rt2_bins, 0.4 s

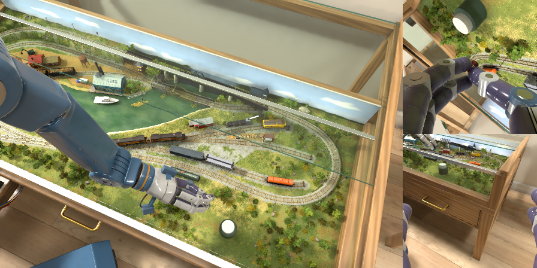R 619 -341 168, 32 92 -22, 94 -30 14, 126, tips 0 -75 146, 12 74 147, -12 74 147. L 612 176 103, 71 -46 -53, 8 80 -59, 0, tips 0 6 145, 12 -6 147, -12 -4 146. Camera 539 4 796, 17 43 -89, 93 -38 -1

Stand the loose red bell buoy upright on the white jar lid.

0 128 128 128 128 128 128 0 128 128 128 128 128 128 128 128 128 146 90 125 145 119 82 255 128 129 128 128 129 128 128 128 128
